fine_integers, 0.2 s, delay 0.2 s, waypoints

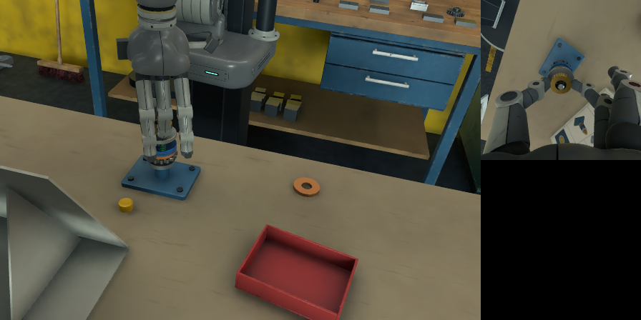R 528 141 137, 1 1 -100, 81 59 1, 36, tips 0 -31 175, 30 94 176, 0 28 178, -30 95 176. Camera 1144 482 565, -77 -23 -59, -34 94 8
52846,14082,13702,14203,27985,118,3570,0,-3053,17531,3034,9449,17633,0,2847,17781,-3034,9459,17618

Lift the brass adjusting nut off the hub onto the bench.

52761,14067,13654,1968,31333,49,2033,0,-1207,16947,3034,9451,17629,0,193,16854,-3034,9436,17627
